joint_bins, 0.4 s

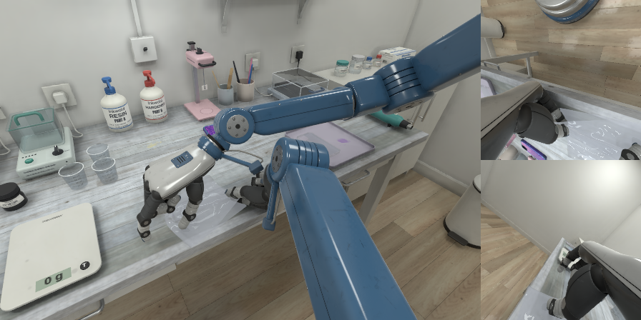R joints 31 30 -45 82 67 -34 -31, 800 -87 37, 23 26 -94, 61 72 35, 37, tips 22 23 176, 30 111 178, 8 51 103, -13 47 95, -28 48 89. L joints 39 6 -76 84 -155 57 81, 675 -236 18, 85 -26 -46, 53 41 74, 0, tips 19 -52 178, 24 -70 177, 9 -63 92, -14 -60 82, -31 -59 74. Torso joints 502. Camera 546 229 507, 19 -77 -61, -97 -25 0

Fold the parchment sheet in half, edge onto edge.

134 128 129 118 143 126 114 76 128 127 128 128 128 128 128 128 128 128 128 128 128 128 128 128 128 128 128 128 128 128 0 128 128 128 128 128 128 128 128 128 128 128 128 128 128 128 128
